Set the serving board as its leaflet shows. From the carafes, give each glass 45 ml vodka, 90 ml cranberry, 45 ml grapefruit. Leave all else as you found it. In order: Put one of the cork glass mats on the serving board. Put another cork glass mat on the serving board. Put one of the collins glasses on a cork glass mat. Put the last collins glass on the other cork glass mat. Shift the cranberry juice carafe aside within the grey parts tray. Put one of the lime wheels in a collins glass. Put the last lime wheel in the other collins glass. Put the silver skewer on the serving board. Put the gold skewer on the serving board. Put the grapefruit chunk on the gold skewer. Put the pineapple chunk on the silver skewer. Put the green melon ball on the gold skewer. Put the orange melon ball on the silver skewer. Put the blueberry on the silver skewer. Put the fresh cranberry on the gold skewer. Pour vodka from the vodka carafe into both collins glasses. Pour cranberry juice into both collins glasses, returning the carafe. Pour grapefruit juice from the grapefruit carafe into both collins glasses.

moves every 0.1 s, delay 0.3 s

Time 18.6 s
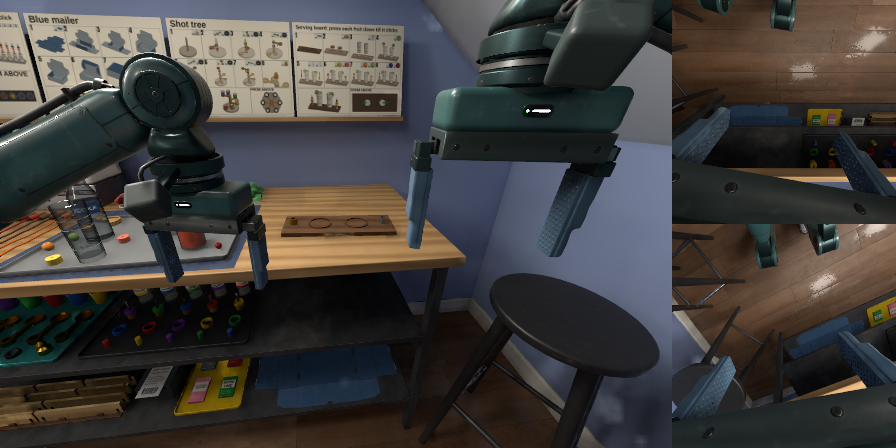C526 R534531301500600500401500512110e598511282 L462554318500600500401500512110e396532299 E506525

hold
R500498500 L500498500
R500494500e500494500 L500494500e500494500
R500488500e500487500 L500488500e500488500
R500482500e500481500 L500482500e500481500
R500477500e500478500 L500478500e500478500
R500472500e498475500 L500473500e501475500
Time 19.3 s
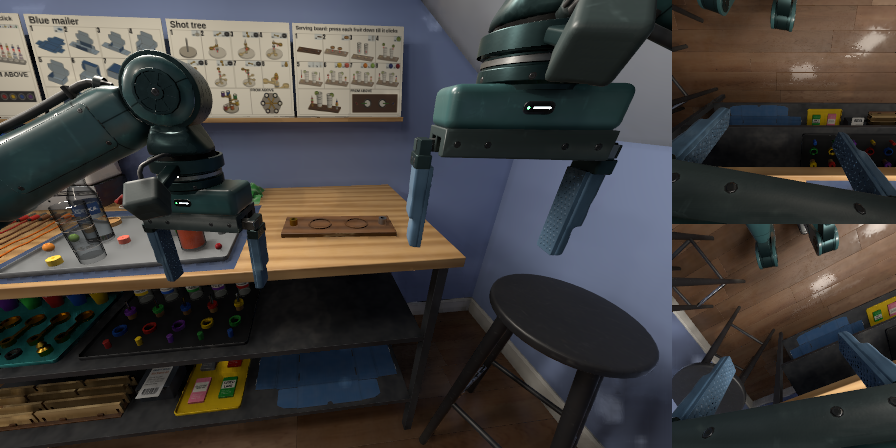C526 R534531301500600500401500512110e598512281 L462553318500600500401500512110e397532299 E506525

R500473500e498476500 L500473500e501476500
R500477500e499478500 L500476500e501478500
R500481500e500480500 L500480500e500480500
R500480500e500480500 L500480500e500480500
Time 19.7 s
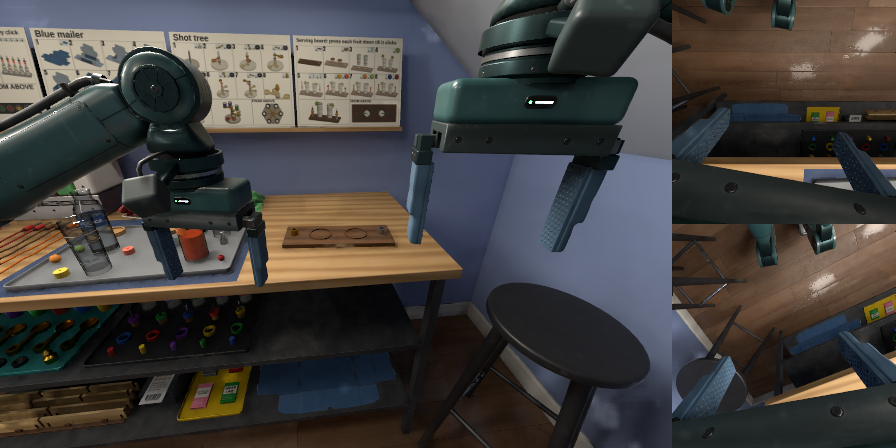C526 R534530301500600500401500512110e598512281 L462552318500600500401500512110e397532299 E506525

R500480500e500480500 L500480500e500480500
R500481500e500480500 L500481500e500480500
R500481500e500480500 L500480500e500480500
R500481500e500480500 L500480500e500480500
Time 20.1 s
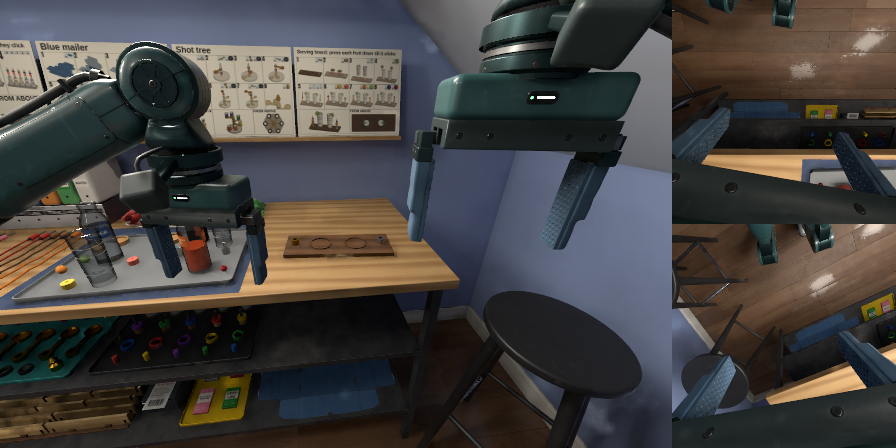C526 R534529301500600500401500512110e598511281 L461552318500600500401500512110e397532299 E506525

R500480500e500480500 L500480500e500480500
R500480500e500480500 L500480500e500480500
R500479500e500480500 L500480500e500480500
R500481500e500480500 L500481500e500480500
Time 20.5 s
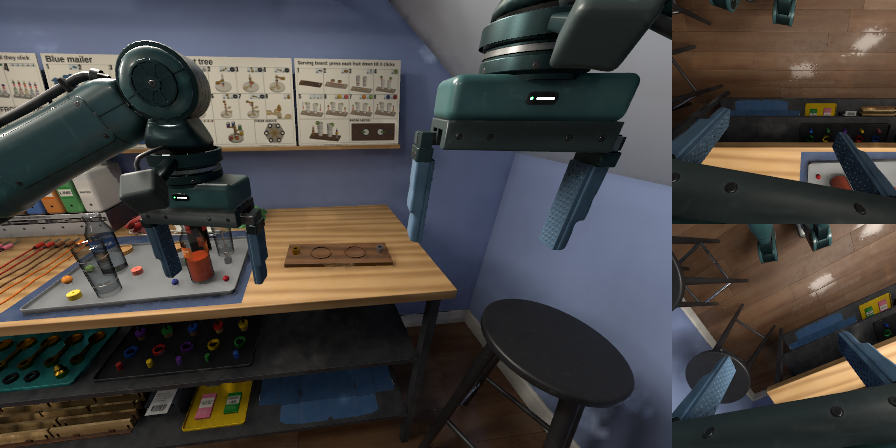C526 R534530301500600500401500512110e598510281 L462552318500600500401500512110e397531299 E506525

R500480500e500480500 L500481500e500480500
R500481500e500480501 L500481500e500480500
R500481500e501480501 L500481500e499480500
R500485500e502481501 L500484500e498481500
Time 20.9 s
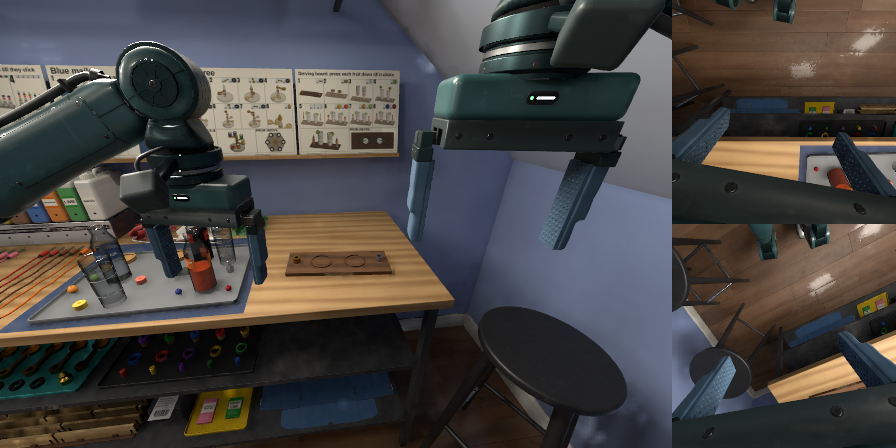C526 R534530301500600500401500512110e598511281 L462552318500600500401500512110e397532299 E506525

R500490500e502487500 L500490500e499487500
hold
hold
hold
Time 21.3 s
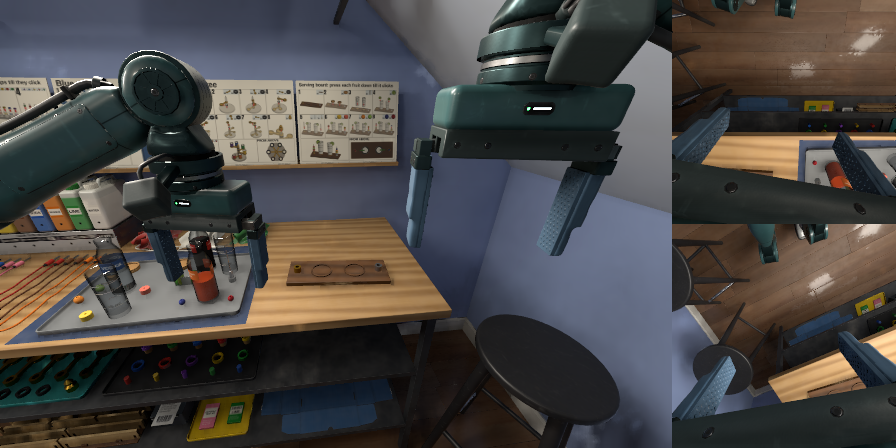C526 R534532301500600500401500512110e598512282 L462554318500600500401500512110e397533299 E506525

hold
hold
E503501
E521504
E548508
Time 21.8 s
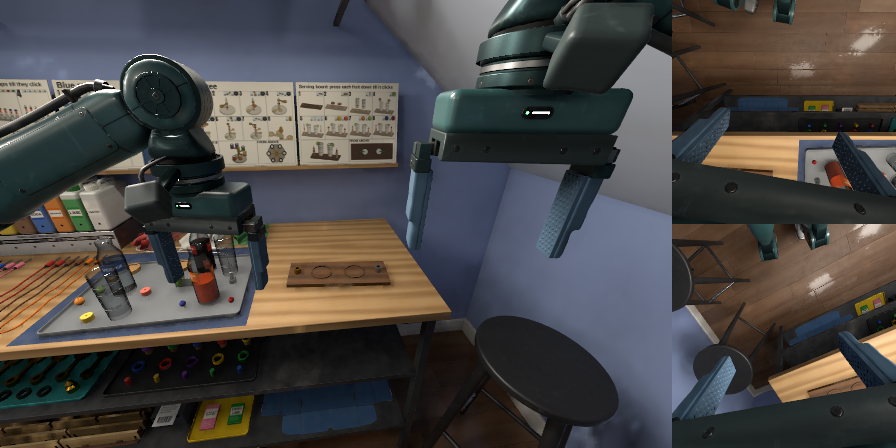C526 R534532301500600500401500512110e598511282 L462554318500600500401500512110e396532299 E506525

E571512
E574512
E554509
hold
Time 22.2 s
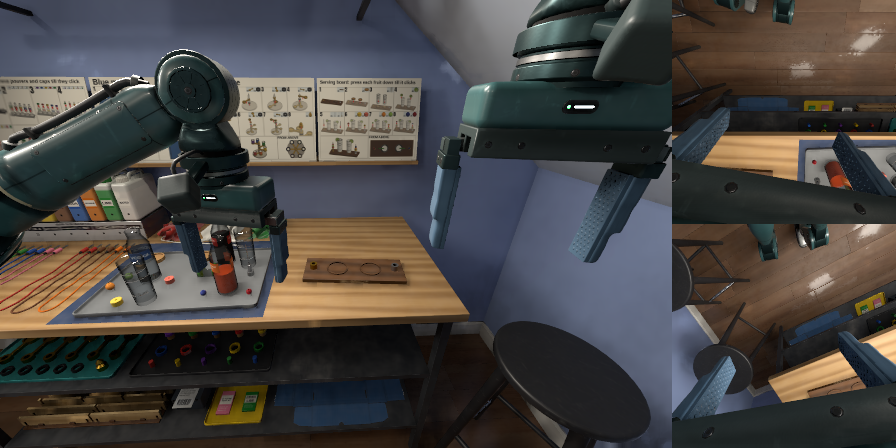C527 R542531297500600500403500522110e603511271 L471554321500600500402500522110e405531310 E513526

hold
hold
hold
hold
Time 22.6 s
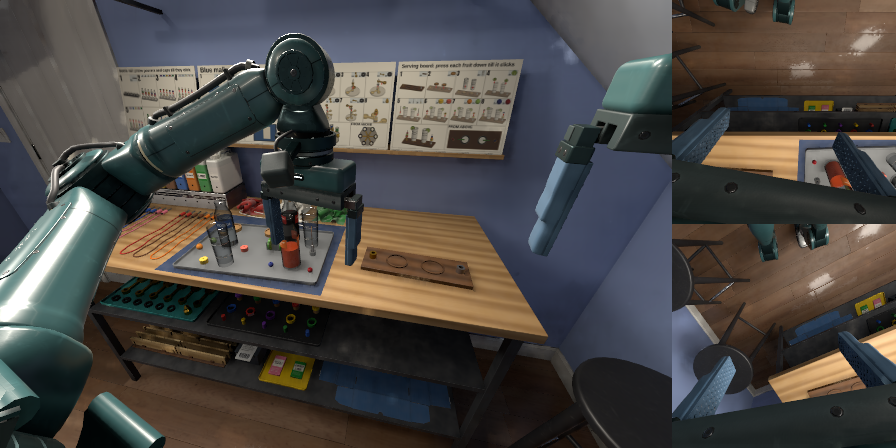C529 R556530287500600500410500544110e610510247 L493553326500600500410500543110e425531329 E525529

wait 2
B504503497
B511508490
B521514482
B530520475
B537525469
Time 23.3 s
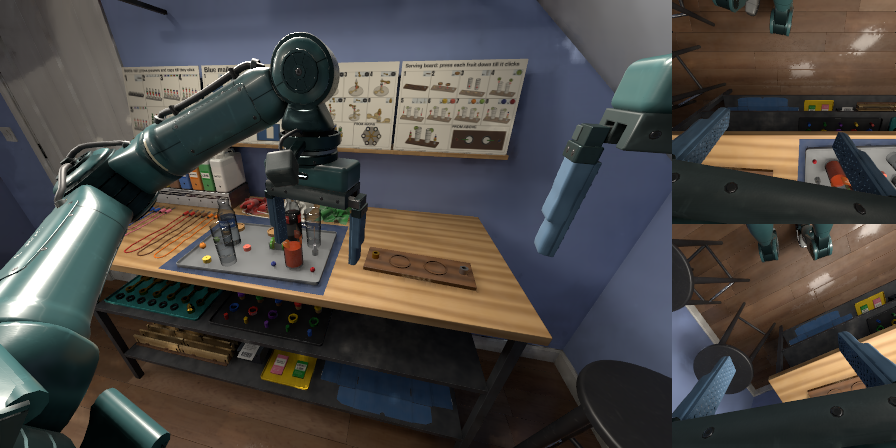C529 R557530286500600500410500544110e610510247 L493552326500600500410500544110e426531329 E526529

B543529463
B548532459
B551534457
B552535456
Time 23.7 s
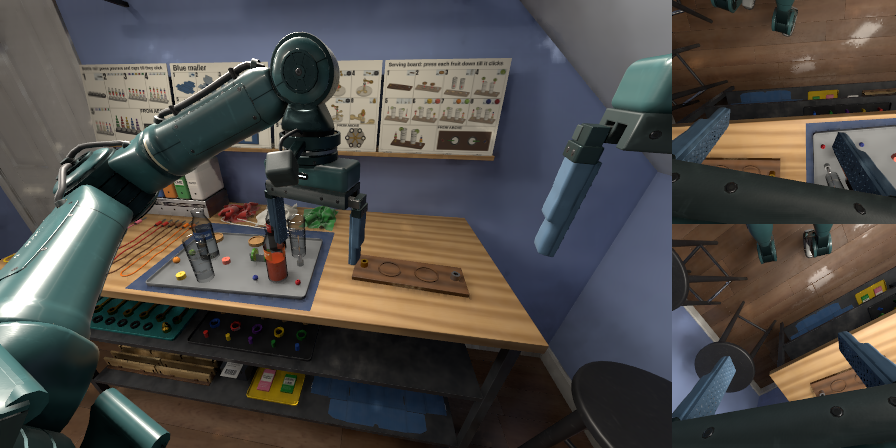C529 R557530286500600500410500544110e611510245 L493553326500600500410500544110e425531326 E526529

B552534456
B549533458
B545530462
B540527466
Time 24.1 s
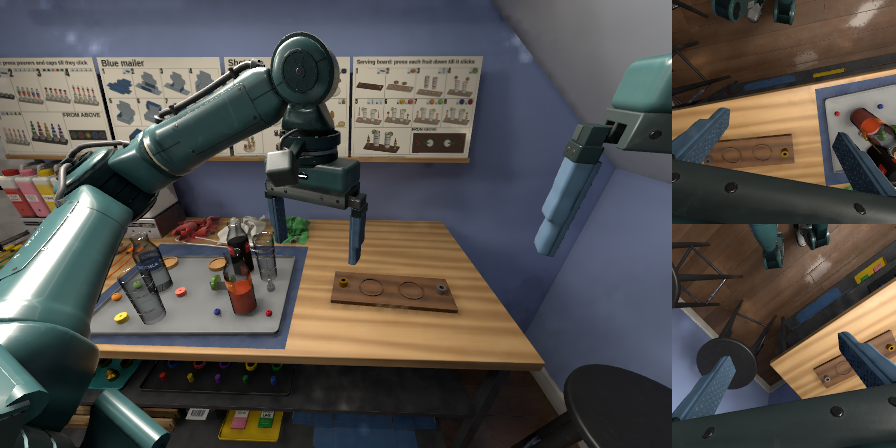C529 R557530286500600500410500544110e611510245 L493553326500600500410500544110e425531325 E526529

B533522472
B525517479
B516511486
B507505493
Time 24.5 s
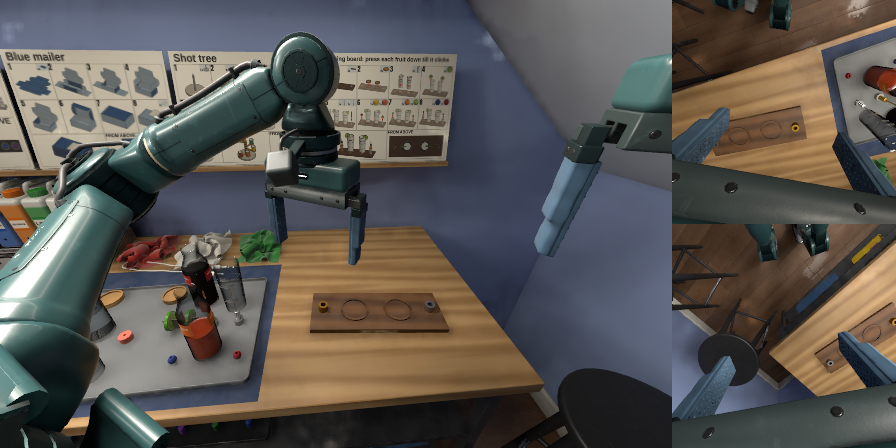C529 R557530286500600500410500544110e611510245 L493553326500600500410500544110e425531326 E526529

hold
hold
hold
hold
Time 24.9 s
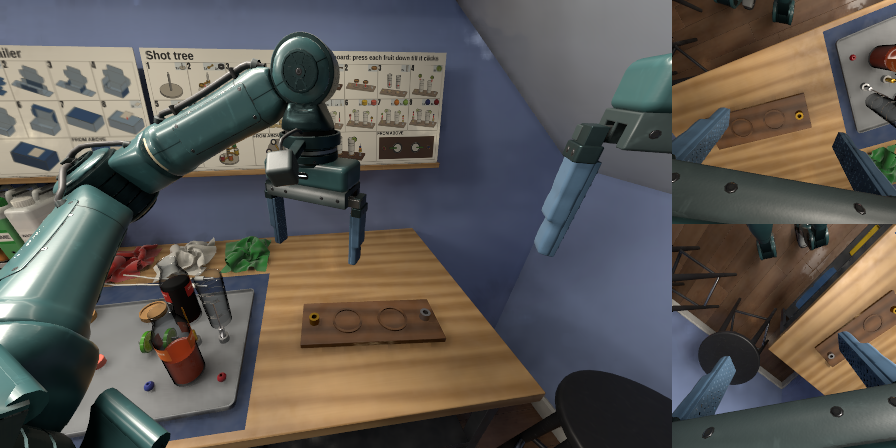C529 R557530286500600500410500544110e610510246 L493553326500600500410500544110e426531329 E526529

hold
hold
hold
L487500505502499500463e484496493
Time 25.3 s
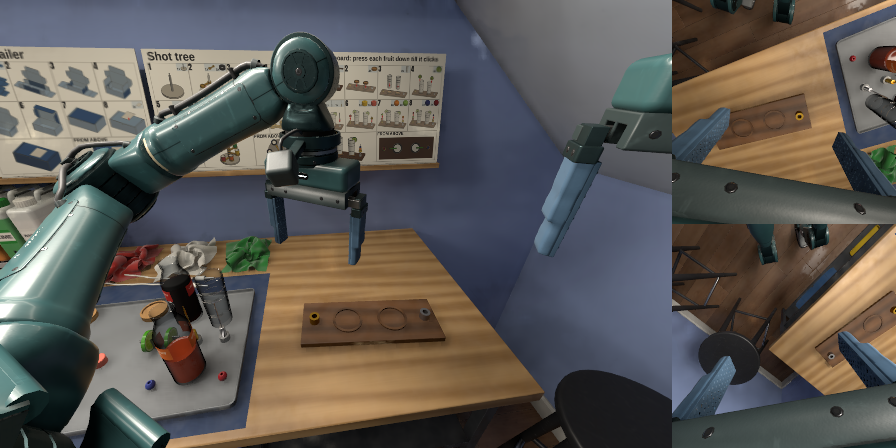C529 R557530286500600500410500544110e610510246 L493553326500600500410500544110e426531329 E526529

L472499511503498499500e468494485
L457499515505497499500e456500479
L449501518506497499500e455509476
L446503520506496499500e453515472
L446504520506496499500
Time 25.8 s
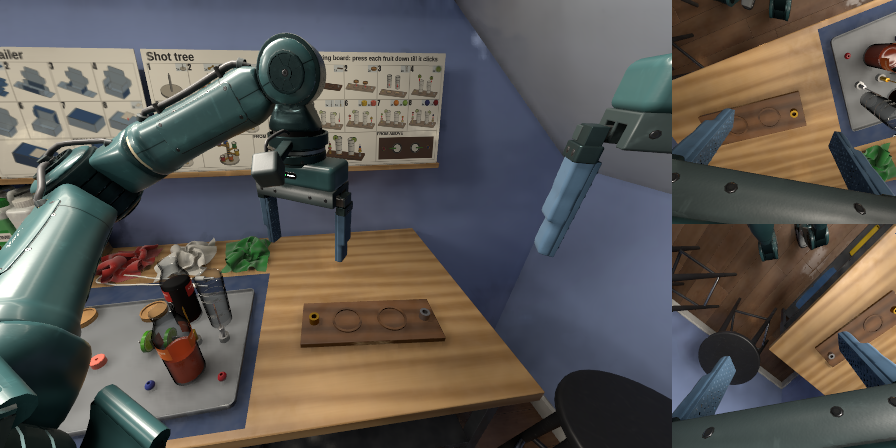C529 R557530286500600500410500544110e610510246 L488553328500600503409499542097e419529327 E526529

L447507519506496499500
L447510519506496499500
L446513520506496499500
L446514520507496498500
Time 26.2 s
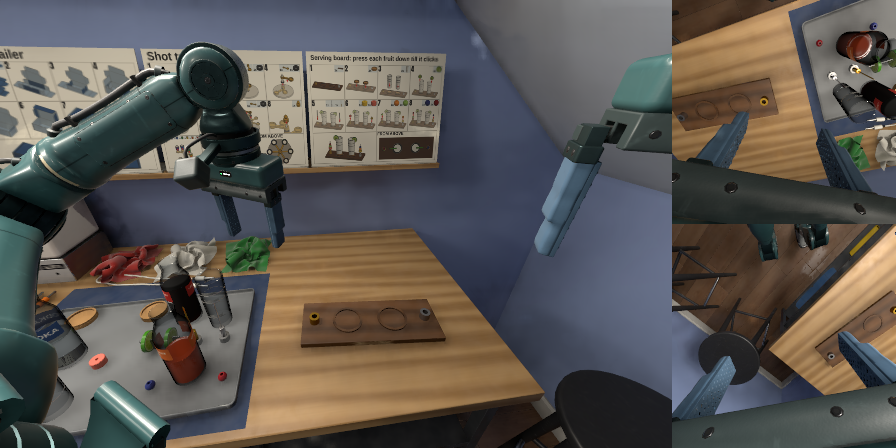C529 R557530286500600500410500544110e610510246 L467553336502599511407498538073e400534316 E526529

L447515520507496498500
L448515519507496498500
L448516519506496499500
L448517518506496499500e486511464
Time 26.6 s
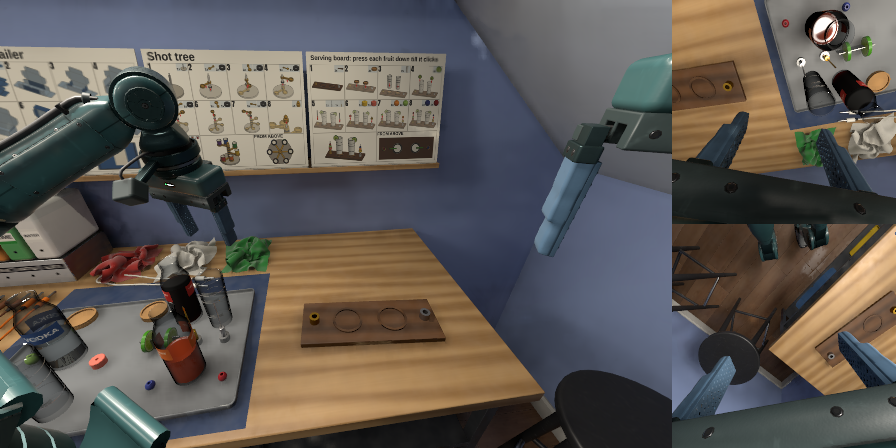C529 R557530286500600500410500544110e610510246 L444559344504598520405497532073e386542300 E526529

L448518519506496499500e490511468
L449517519507496498500e492510471
L449516518507496498500e494507475
L449518518506496498500e495506477
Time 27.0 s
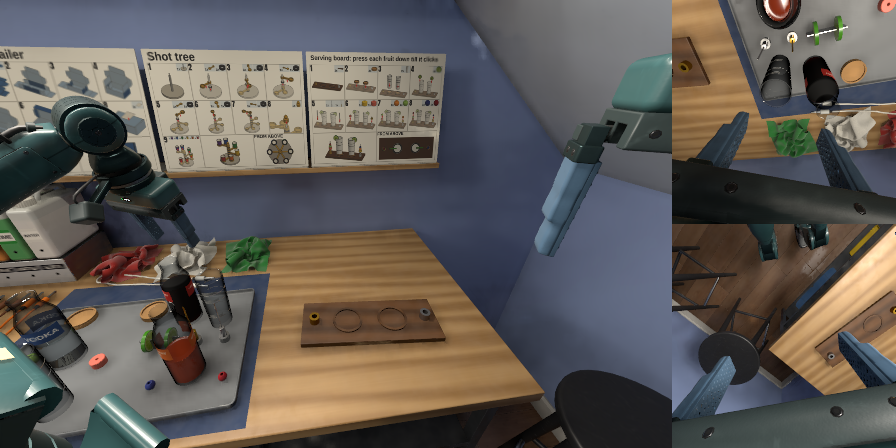C529 R557530286500600500410500544110e610510246 L422565352505596529404497527073e378546284 E526529

L451524517506496498500e497507482
L456531516506496498500
L467541513506497499500
L479550509505497499500
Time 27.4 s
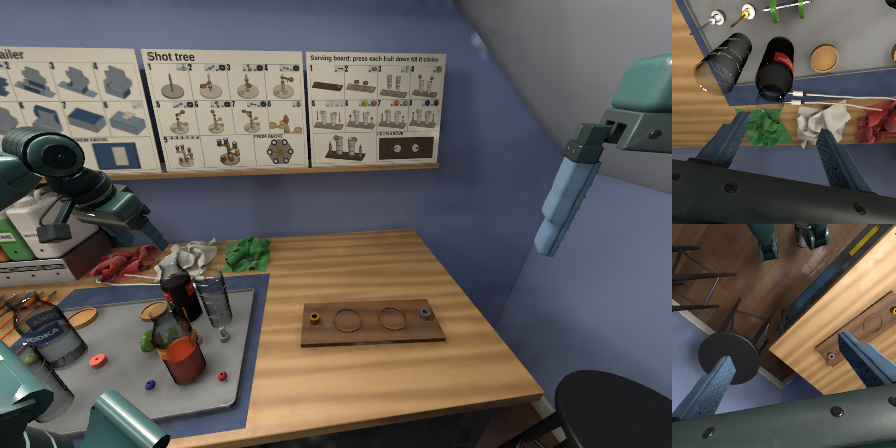C529 R557530286500600500410500544110e610510246 L401573360506593537402498521073e375550273 E526529

L490556505504498499500
L497557502504498498500e500507492
L501553500
L503545500503499499500
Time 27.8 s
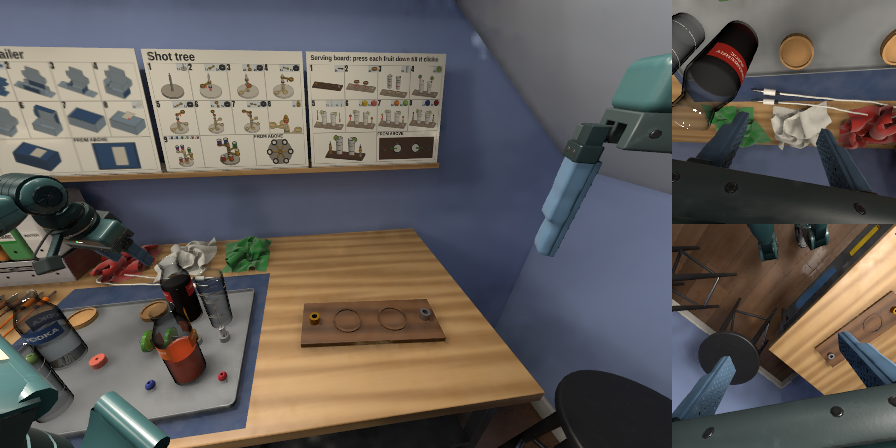C529 R557530286500600500410500544110e610510246 L386589365506589545401498516073e374552267 E526529

L503534500502499499500
L503522500
L501513500
L500508500
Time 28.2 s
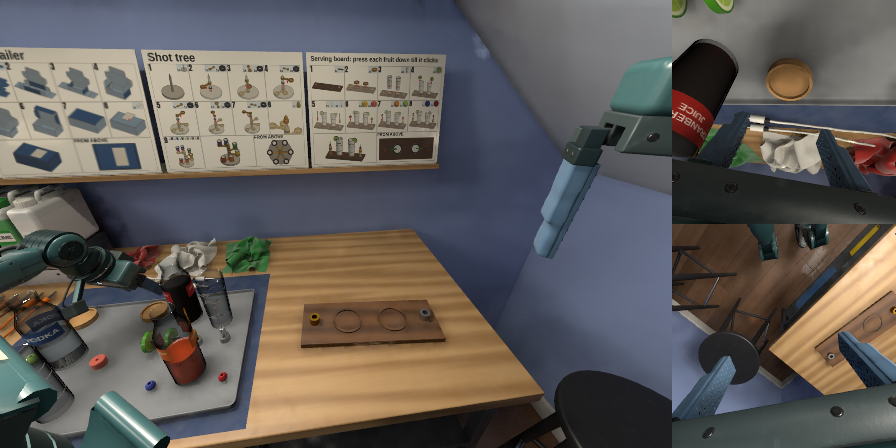C529 R557531286500600500410500544110e611510246 L385611366506587549401499514073e374554265 E526529

L500504500
hold
hold
hold
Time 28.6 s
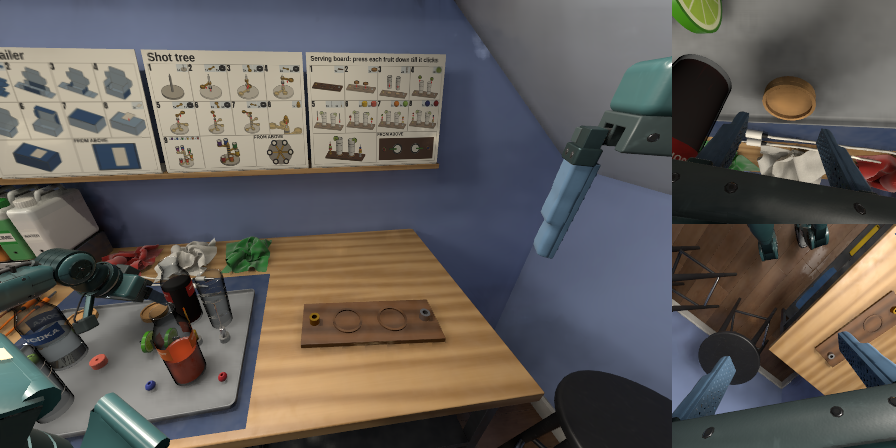C529 R557531286500600500410500544110e611510246 L386618366507587550401500514073e374554266 E526529

L500507501
L499514501
L499515501
L499511500
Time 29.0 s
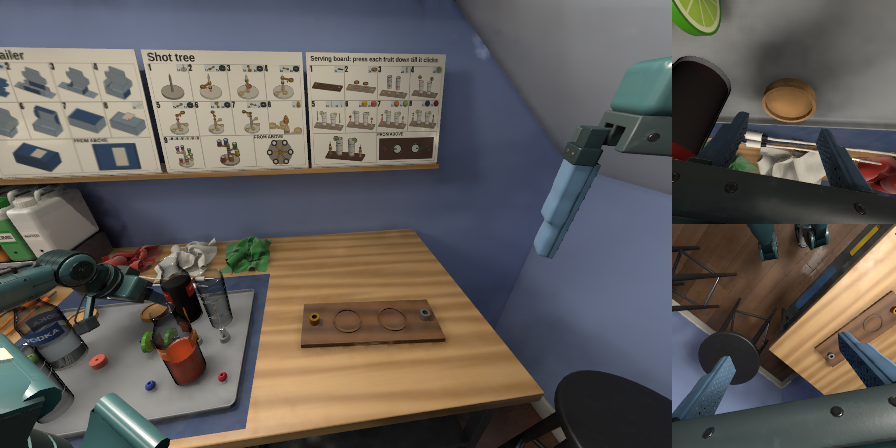C529 R557531286500600500410500544110e611510246 L386618366507587549401500514073e374554266 E526529

L500508500
L500505500e500503499
L500503500
hold
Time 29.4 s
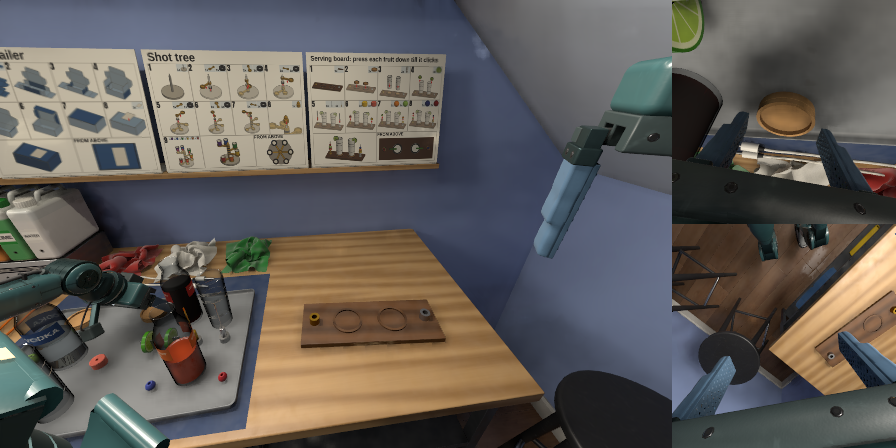C529 R557531286500600500410500544110e611510246 L385624366507587549401500514073e374554267 E526529

hold
L500500500500500500474
hold
hold
hold
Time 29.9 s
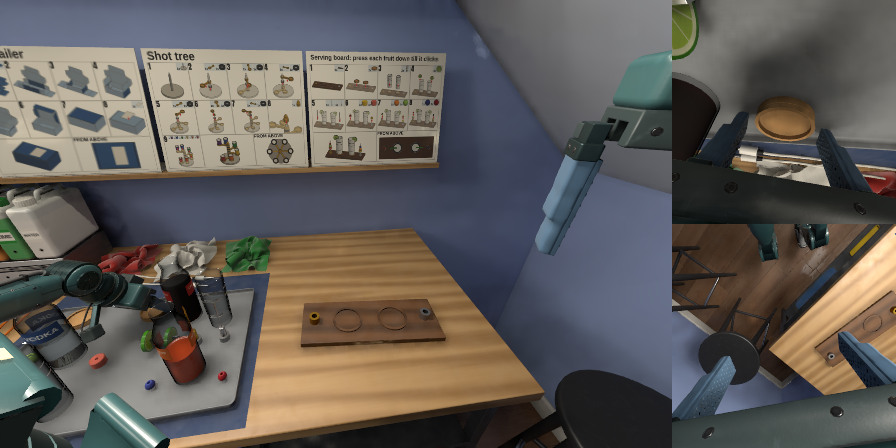C529 R557530286500600500410500544110e610510246 L385624366507587549401500514073e374554268 E526529

hold
hold
L500496500
L500489500
